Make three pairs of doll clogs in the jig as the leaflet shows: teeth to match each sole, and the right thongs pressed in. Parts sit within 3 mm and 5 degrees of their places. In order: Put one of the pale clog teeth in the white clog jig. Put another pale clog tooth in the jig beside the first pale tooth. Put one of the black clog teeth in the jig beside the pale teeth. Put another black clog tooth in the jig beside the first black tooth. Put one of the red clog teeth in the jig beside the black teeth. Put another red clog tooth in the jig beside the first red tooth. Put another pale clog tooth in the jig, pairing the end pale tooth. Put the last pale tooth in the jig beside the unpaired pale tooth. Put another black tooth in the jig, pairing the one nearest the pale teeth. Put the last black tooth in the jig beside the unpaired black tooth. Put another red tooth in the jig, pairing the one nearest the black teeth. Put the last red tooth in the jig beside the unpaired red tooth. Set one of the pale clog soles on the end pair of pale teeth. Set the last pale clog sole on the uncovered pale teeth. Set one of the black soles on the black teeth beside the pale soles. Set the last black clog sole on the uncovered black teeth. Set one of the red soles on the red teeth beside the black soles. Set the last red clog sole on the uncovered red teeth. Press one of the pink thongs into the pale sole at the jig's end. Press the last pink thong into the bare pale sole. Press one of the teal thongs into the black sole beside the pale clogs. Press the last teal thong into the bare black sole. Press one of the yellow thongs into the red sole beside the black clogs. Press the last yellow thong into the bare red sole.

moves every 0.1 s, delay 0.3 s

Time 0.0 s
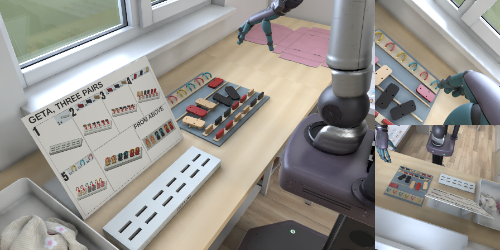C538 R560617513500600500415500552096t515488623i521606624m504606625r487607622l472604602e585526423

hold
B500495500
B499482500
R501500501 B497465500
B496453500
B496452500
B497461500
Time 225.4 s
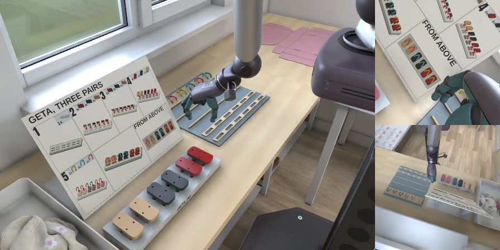C538 R511651454496599511402493520056t515508624i524577626m506582625r490540566l479539560e532514435

R507500571506475501500i500498500m500498500
R507499571506476501500t501507499i500496499m500496499r500501498l500500498
R506499571506476501500t500502500i500499500m500499500r500501500l501500500
R506499571506476501500i500501500m500501500e515518538
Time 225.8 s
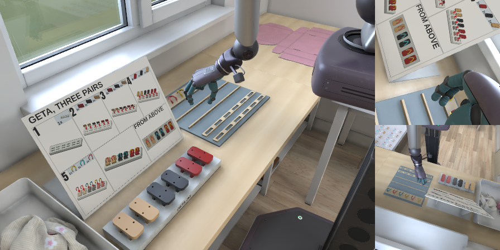C538 R512651477490598515401491492048t515515625i524577626m506577625r490540566l479539560e536516456

R506499572506476501500r500500501l500500501
R507500572506476501500
R506499571506476501500
R506500571506475501500
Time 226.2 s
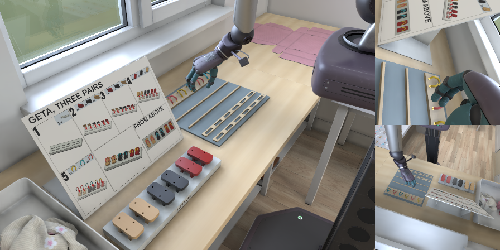C538 R513651501484597519407492464044t515517624i524576625m506576625r490541566l479539560e542520471

R506501569506476501500
R505507560506477501500
R504513548505479501500
R502520532504484501500
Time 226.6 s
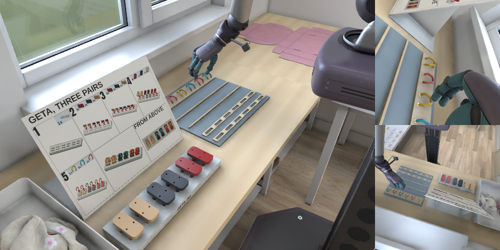C538 R514651524478595520421494440045t515517625i524576625m506577625r490541566l478539560e546529482

R501525519503488501500
R501527509
R501526503
R501518500500499501500
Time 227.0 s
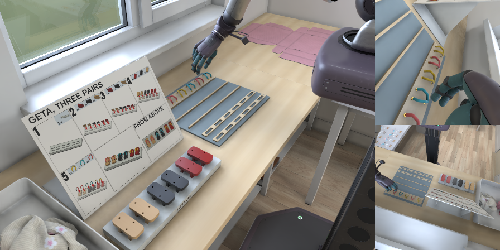C538 R515657541472594519437497422045t515517625i524576625m506577625r490541566l478539560e551546492

hold
hold
hold
hold
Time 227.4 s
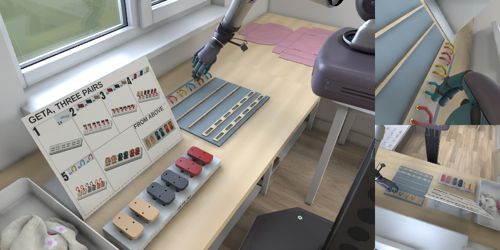C538 R515664542471594518440497420045t515517625i524576625m506577625r490541566l478539560e553554494

hold
hold
R500499499
R500499498
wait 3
Ri500501500
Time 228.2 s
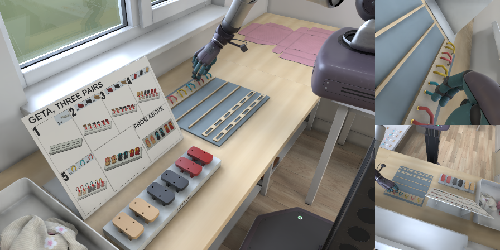C538 R515664541471594518440497420045t515517625i524576625m506577625r490541566l478539560e553554494

Rt500497500i499505501m500496498
Rt500488501i497514502m499480487
Rt500478500i495519500m499472471
Rt501476499i495522498m500472458
Rt501484498i495515497m501486464
Rt500490498i496509498m501495478
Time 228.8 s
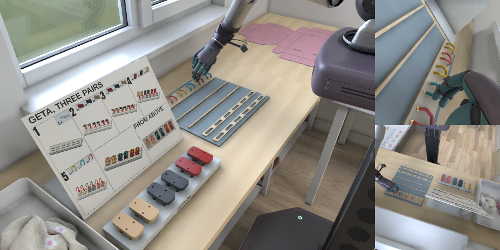C538 R515664541471594518440497420050t515510625i522586627m506564618r490541566l478539560e553554494

hold
Ri499502499m500500497
Rt500505501i499495501
Rt500514501i500484501
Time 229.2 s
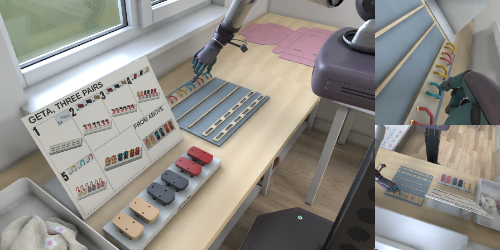C538 R515664541471594518440497420068t516490624i516603625m506544578r490541566l478539560e553554494

Rt500516501i500484501
Rt500513500i500488500
Rt500512500i500488500
Rt500513500i500489500
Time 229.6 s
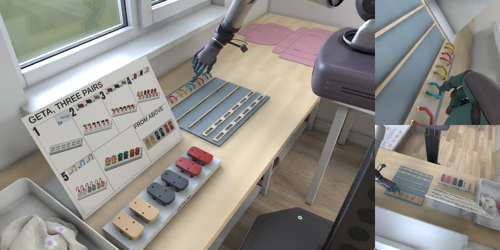C538 R515664541471594518440497420063t515493624i515598625m506544575r490541566l478539560e553554494

Rt500506500i500495500m500500499r500500499l501500499
Rt500504500i500497500r500499500l501500500
Rt500503500i500498500
Rt500503500r500500501
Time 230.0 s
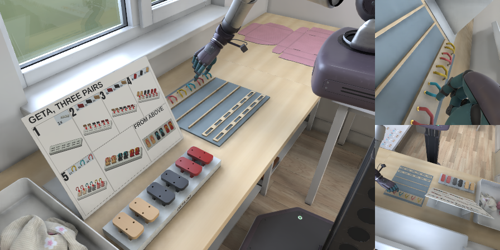C538 R515664541471594518440497420037t515510624i515581625m506544575r490541566l478539560e553554494

Rt500501500i500498500
Rt500503500i500495500m500500498r500501498l500500498
R501501500t500502500i500498500m500499500r500500499l500500499
R501506499t500501500i500501500m500500501r499500500l499500500
R501512499r500500501l500500501
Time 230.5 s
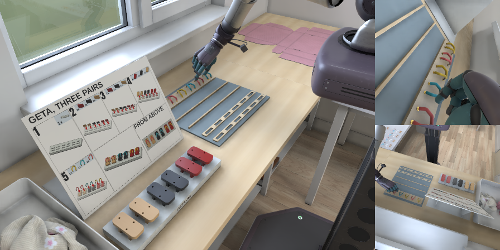C538 R515664541471594518440497420030t515516624i515577625m506544574r490540566l479539560e553554494

R501515499
R501515500
R501509500
R501505499
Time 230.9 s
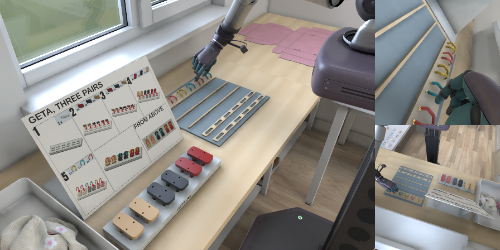C538 R515665541471594518440497420028t515517624i515576625m506544574r490540566l478539559e553555494

hold
Rt500505500i500495500
hold
Rt500505500i500495500
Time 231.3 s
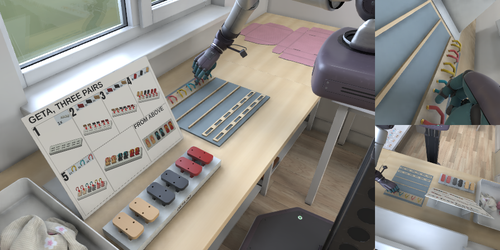C538 R515669541471594518440497420028t515517624i515577625m506544574r490540566l479539559e554559495

Rt500504500i500495500
Rt500504500i500495500
Rt500504500i500495500
Rt500501500i500498500
